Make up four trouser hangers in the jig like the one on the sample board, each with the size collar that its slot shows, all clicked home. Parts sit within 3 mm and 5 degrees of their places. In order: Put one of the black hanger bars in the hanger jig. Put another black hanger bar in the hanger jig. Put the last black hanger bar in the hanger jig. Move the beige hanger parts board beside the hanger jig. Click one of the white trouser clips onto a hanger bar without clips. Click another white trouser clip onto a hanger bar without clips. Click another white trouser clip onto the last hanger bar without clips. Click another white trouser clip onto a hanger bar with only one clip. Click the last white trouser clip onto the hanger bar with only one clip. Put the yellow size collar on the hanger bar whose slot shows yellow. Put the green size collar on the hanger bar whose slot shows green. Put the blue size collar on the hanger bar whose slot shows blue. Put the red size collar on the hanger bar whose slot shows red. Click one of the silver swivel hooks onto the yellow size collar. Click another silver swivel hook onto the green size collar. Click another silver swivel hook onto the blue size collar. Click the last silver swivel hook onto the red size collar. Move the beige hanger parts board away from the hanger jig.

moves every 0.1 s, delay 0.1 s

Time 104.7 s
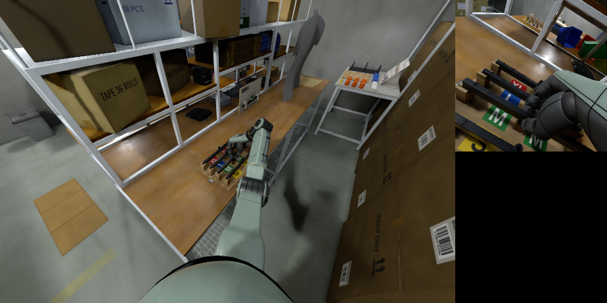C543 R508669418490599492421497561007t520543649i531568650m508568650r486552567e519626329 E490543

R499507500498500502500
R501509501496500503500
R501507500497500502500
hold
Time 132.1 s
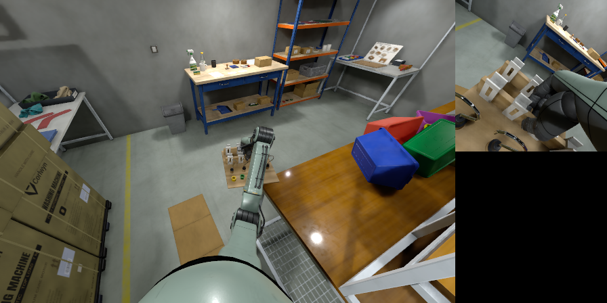C543 R521660407503600501480499598005t520543648i531568649m508566650r487552568e507648309 E490543

R498494499e511490503
R498488500e511483503
R498483500e511477503
R498478499e511474503
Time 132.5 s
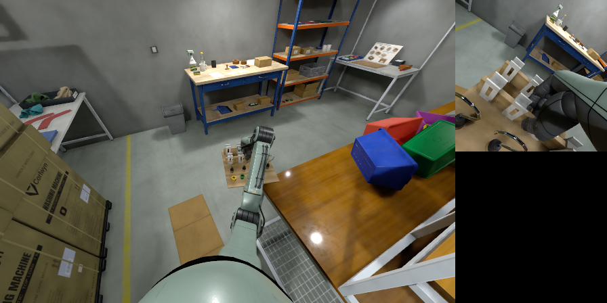C543 R521660407503600501480499598005t520543648i531568649m508566650r487552568e506647309 E490543

R498474499e512472504
R498471499e512471506
R498475499e512473505
R498480499e512475503
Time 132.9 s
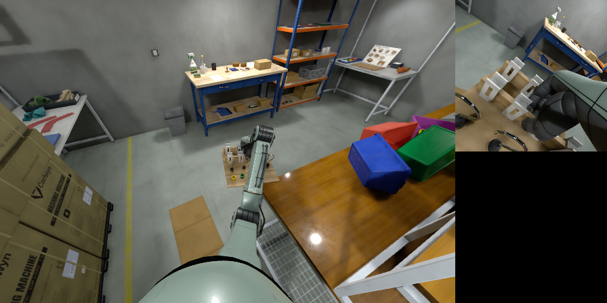C543 R520658407503600501480499598005t520543648i531568649m508566650r487552568e506647310 E490543

R499480500e512475503
R499480500e512474503
R498479499e512474503
R498479499e512474503
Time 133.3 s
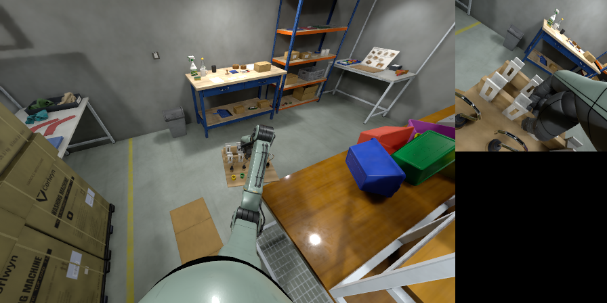C543 R520659407503600501480499598005t520543648i531568649m508566649r487552568e506647309 E490543

R498478499e512473504
R498478499e512473503
R498479499t500533485i497487495m499483491e512473503
R498478500e512473503
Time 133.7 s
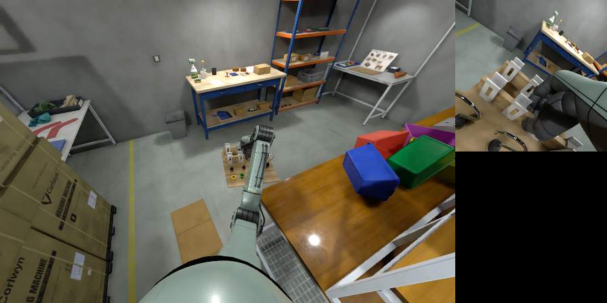C543 R520658407503600501480499598005t520543648i531568649m508566650r487552568e506647309 E490543

R498477500e512473504
R498478499e513473504
R498479499e513473503
R498480499e512474503
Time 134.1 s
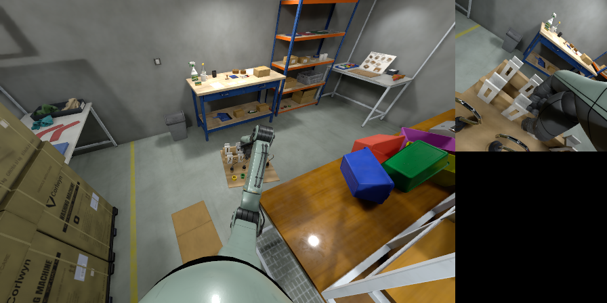C543 R520658407503600501480499598005t520543648i531568649m512566650r487552568e505647309 E490543

R498484500e512476502
R498490499e512481502
hold
hold
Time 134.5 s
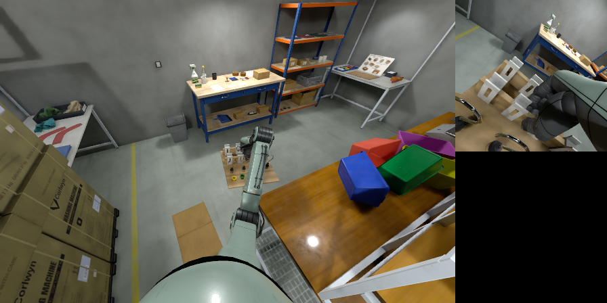C543 R520660407503600501480499598005t520543648i530567649m512566650r487552568e505649309 E490543

Rt501534485i498488496m494482490
hold
hold
Rm505484491
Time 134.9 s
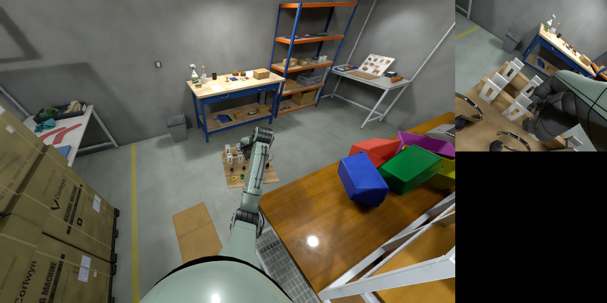C543 R520660407503600501480499598005t519543648i531569650m501565649r487552568e505649309 E490543

B498500500
Rt501533485i497485494m504485492 B495500501
B492500503
B489500504
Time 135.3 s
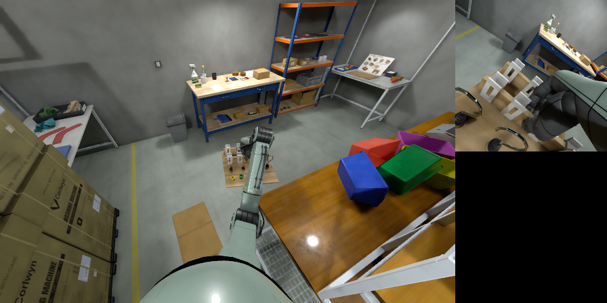C543 R520660406503600501480500598006t520543648i531568650m508566649r487552568e505649308 E490543

B485500505
B482500506
B479500507
B476500508
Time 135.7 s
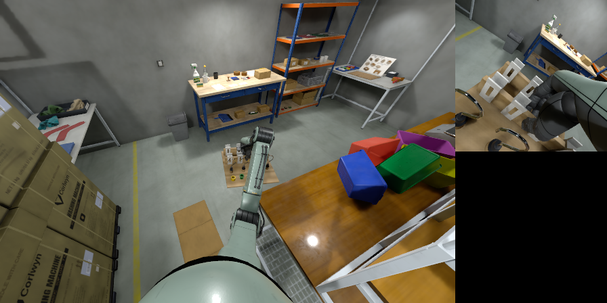C543 R523660407503600501480500598006t520543648i531568650m509566649r487552568e512648308 E490543

B473500509
B470500509
R513500500 B467500509
B464499510
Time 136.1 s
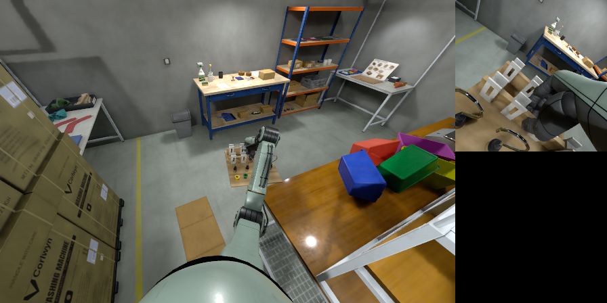C543 R528660408503600501480500598006t520543648i531568650m509566650r487552568e516647308 E490543

B461499512
R489495497500500499500 B459499511
B457499511
B454499511
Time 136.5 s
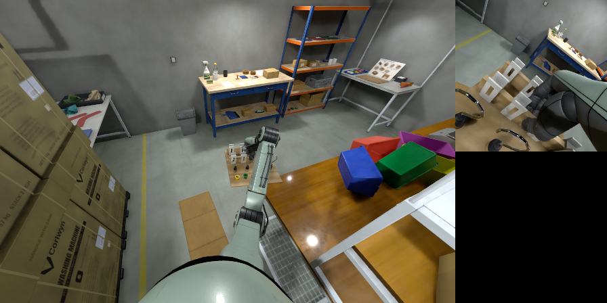C543 R529660408503600501480500598006t520543648i531568650m509566650r487552568e519647309 E490543

B451499511
B449499512
B448499513
B446499513
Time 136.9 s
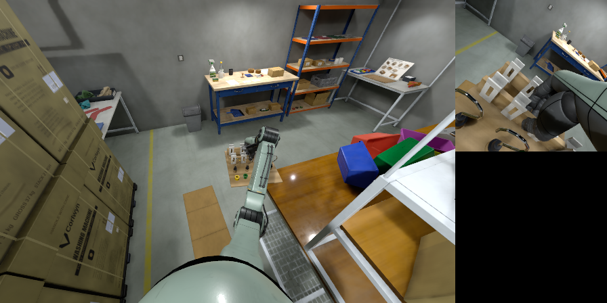C543 R528660408503600501480500598006t520543648i531568650m509566650r487552568e516647308 E490543

B444499514
B442499515
B440499515
B439499515
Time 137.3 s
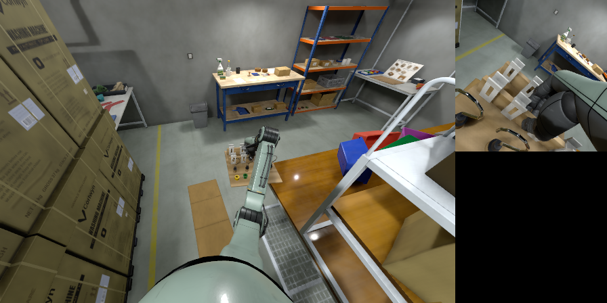C543 R528660408503600501480500598006t520543648i531568650m509566650r487552568e517647307 E490543

B437499516
B437499516
B436499516
B435499517
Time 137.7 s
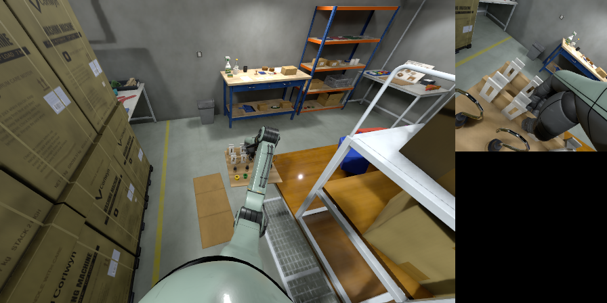C543 R528660408503600501480500598006t520543648i531568650m509566650r487552568e518647307 E490543

B434499517
B433499517
B433499517
B434499517
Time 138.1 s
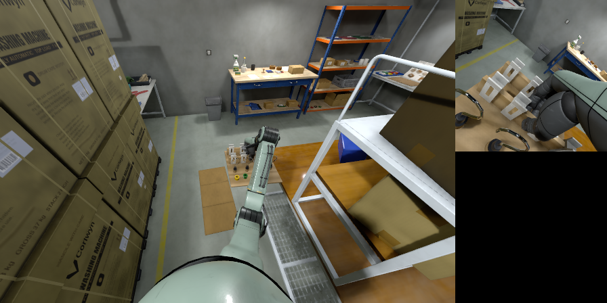C543 R528660408503600501480500598006t520543648i531568650m509566650r487552568e517647307 E490543

B434499517
B433499518
B433499518
B434499517
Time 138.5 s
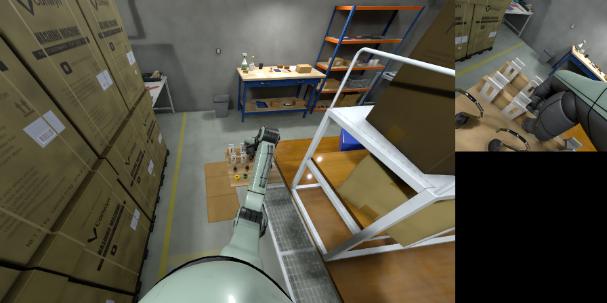C543 R528660408503600501480500598006t520543648i531568650m509566650r487552568e517647307 E490543

B435499517
B436499517
B437499516
B438499516
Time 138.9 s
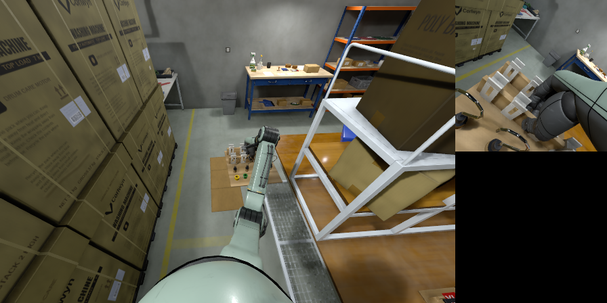C543 R528660408503600501480500598006t520543648i531568650m509566650r487552568e517647308 E490543

B438499516
B440499516
B441499515
B443499514
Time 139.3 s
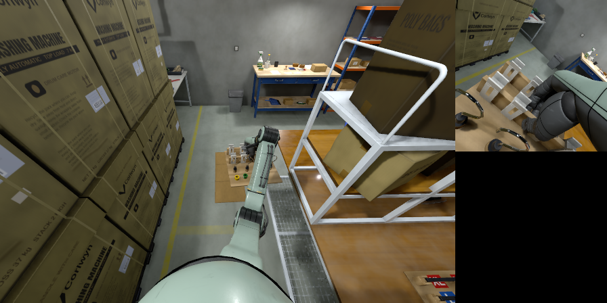C543 R528660408503600501480499598006t520543648i531568650m509566650r487552568e517647308 E490543

B445499514
B447499513
B449499512
B452499512
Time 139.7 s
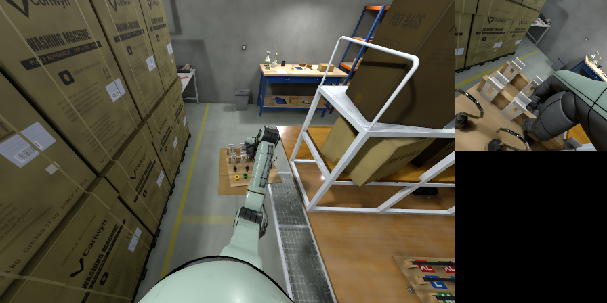C543 R528660408503600501480500598006t520543648i531568650m509566650r487552568e517647308 E490543

B454499512
B456499511
B458499510
B461499509
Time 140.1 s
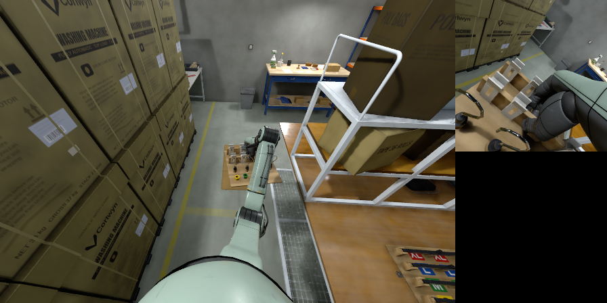C543 R528660408503600501480500598006t520543648i531568650m509566650r487552568e517647309 E490543

B464500508
B467500507
B469500508
B472500508
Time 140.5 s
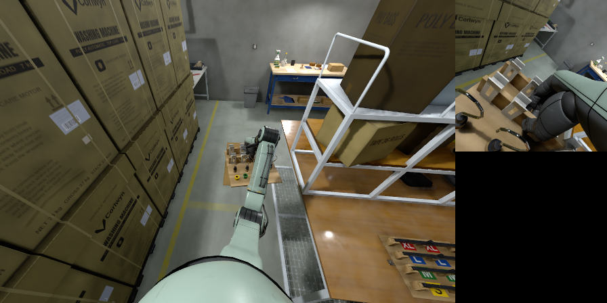C543 R528660408503600501480499598006t520543648i531568650m509566650r487552568e517647309 E490543

B475500507
B478500506
B482500505
B485500505
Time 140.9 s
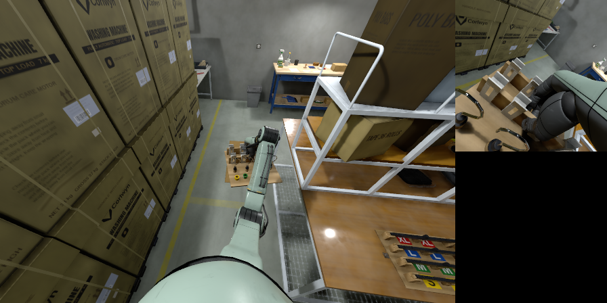C543 R528660408503600501480499598006t520543648i531568650m509566650r487552568e517647310 E490543

B488500504
B491500503
B494500502
hold
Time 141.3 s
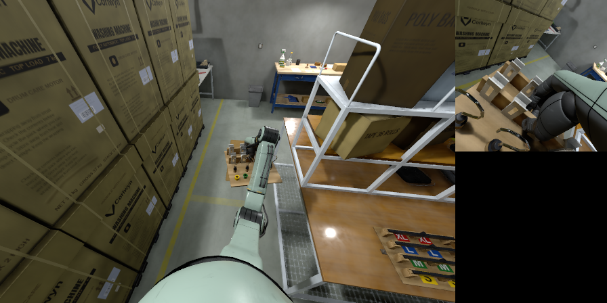C543 R528660408503600501480500598006t520543648i531568650m509566650r487552568e517647311 E490543

B499500503
B497500508
B494500515
B492499521
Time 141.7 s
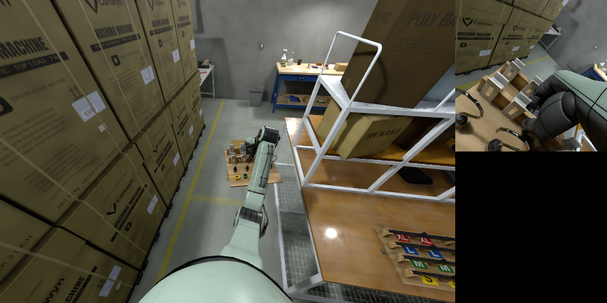C543 R528660408503600501480500598006t520543648i531568650m509566650r487552568e516647310 E490543

B490499526
B487499530
R499497500 B485499535
B483499541
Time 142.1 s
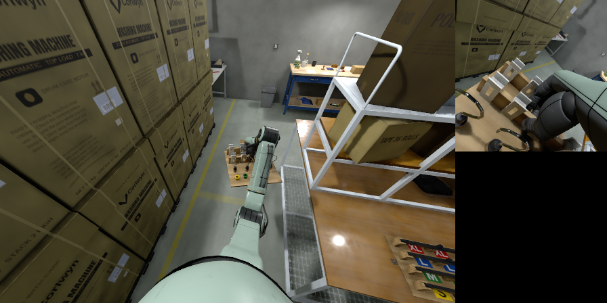C543 R528660408503600501480500598006t520543648i531568650m509566650r487552568e516647310 E490543

R499497499 B481499546
B479499550
B478499553
B477498557
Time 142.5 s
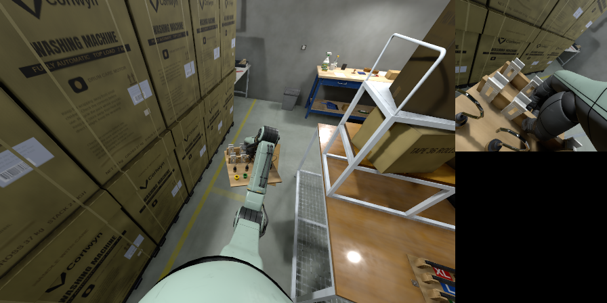C543 R528660408503600501480500598006t520543648i531568650m509566650r487552568e515647310 E490543

R500497499 B475498560
B474498561
R500497498 B474498563
B473498565
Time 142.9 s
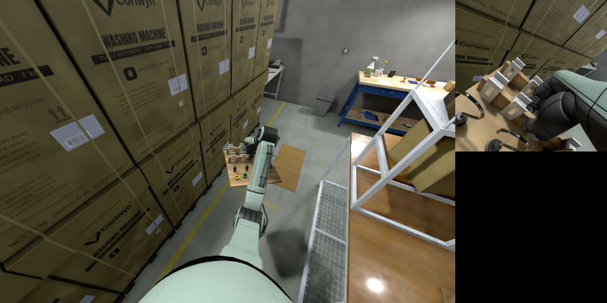C543 R528660408503600501480500598006t520543648i531568650m509566650r487552568e515647310 E490543

B472498566
B473498566
R500497499 B473498567
B473498566
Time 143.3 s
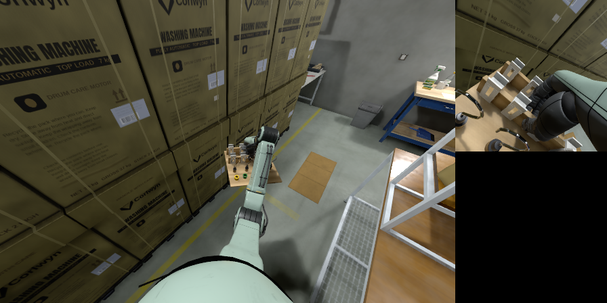C543 R528660408503600501480500598006t520543648i531568650m509566650r487552568e515647310 E490543

B474498564
B475498561
B476498559
B477498556
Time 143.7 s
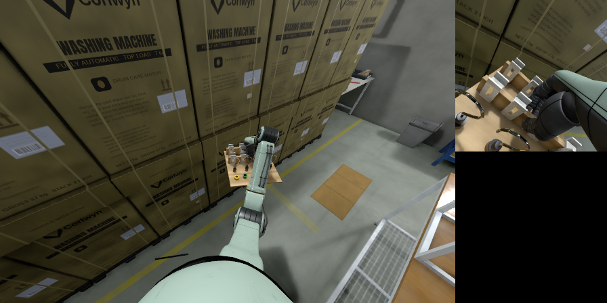C543 R528660408503600501480500598006t520543648i531568650m509566650r487552568e515647310 E490543

B478498553
B480498548
B482498544
B484499539
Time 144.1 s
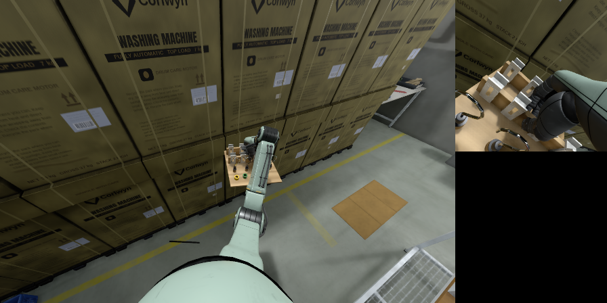C543 R528660408503600501480500598006t520543648i531568650m509566650r487552568e516647310 E490543

R501498500 B486499534
B488499529
B491499524
R501497499 B493499518
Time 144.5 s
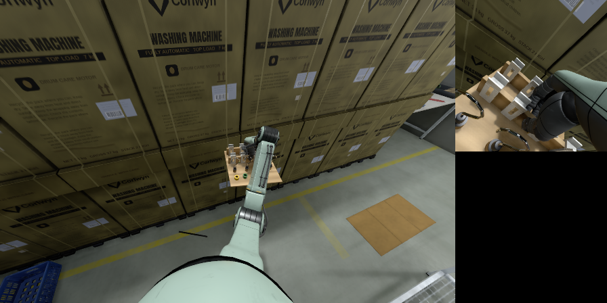C543 R528660408503600501480500598006t520543648i531568650m509566650r487552568e516647311 E490543

B495499514
R501498500
hold
hold
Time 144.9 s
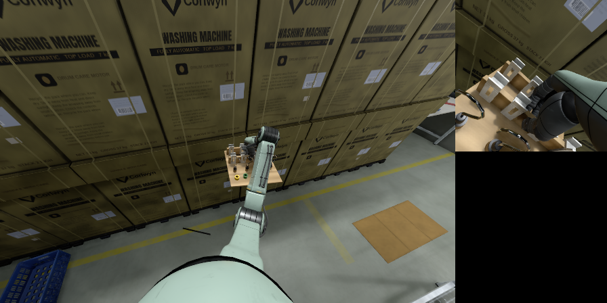C543 R528660408503600501480500598006t520543648i531568650m509566650r487552568e517647311 E490543

hold
hold
hold
hold
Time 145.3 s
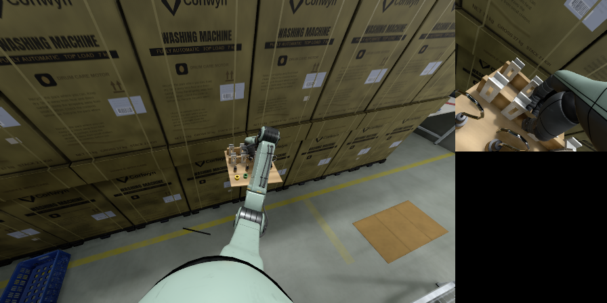C543 R528660408503600501480500598006t520543648i531568650m509566650r487552568e517647311 E490543

hold
hold
B500500500 E497500
E481502
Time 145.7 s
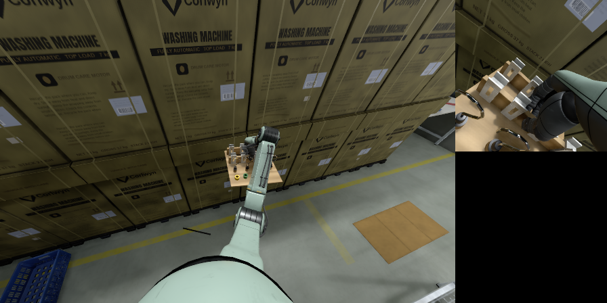C543 R528660408503600501480500598006t520543648i531568650m509566650r487552568e517647311 E490543

E452505
E419508
E389510
E370512
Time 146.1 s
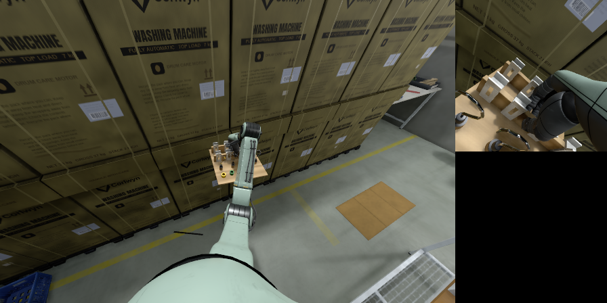C544 R487660411503600502458500591006t520543648i531568650m509566650r487552568e499646313 E476544

E363513
E371513
E391511
E423507
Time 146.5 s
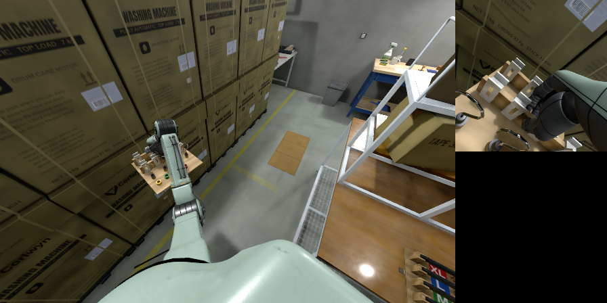C547 R391659376501600503415500553006t520543648i531568650m509566650r487552568e454645301 E443548

E457504
hold
hold
hold
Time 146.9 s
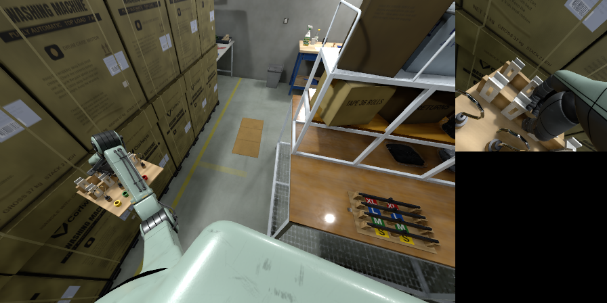C549 R364658352501600503406500534006t520543648i531568650m509566650r487552568e441645291 E431549

hold
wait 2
B499500501
B494500503
B486500507
